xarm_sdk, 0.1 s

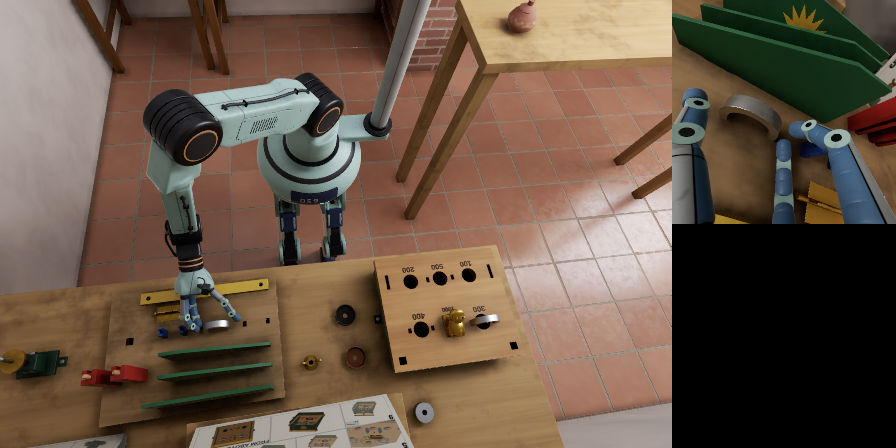R 435 -338 860, 83 1 -56, 2 -100 1, 67, tips 0 -95 141, 13 8 146, -13 7 147. Base. Camera 655 -81 1870, -42 12 -90, 13 99 7
arm.set_servo_cartesian([434.9, -337.8, 860.0, 179.4, -55.7, 1.7])
arm.set_gripper_position(403)
arm.move_thumb(0.0, -94.6, 141.0)
arm.move_index(13.1, 7.8, 146.4)
arm.move_middle(-13.1, 7.4, 147.0)
base.move(0.0, 0.0, 0.0)

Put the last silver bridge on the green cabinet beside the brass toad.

arm.set_servo_cartesian([439.3, -338.2, 856.4, 179.2, -55.8, 1.7])
arm.set_gripper_position(401)
arm.move_thumb(0.0, -94.7, 141.0)
arm.move_index(13.0, 7.8, 146.4)
arm.move_middle(-13.5, 7.2, 147.0)
base.move(0.1, 0.0, 0.0)
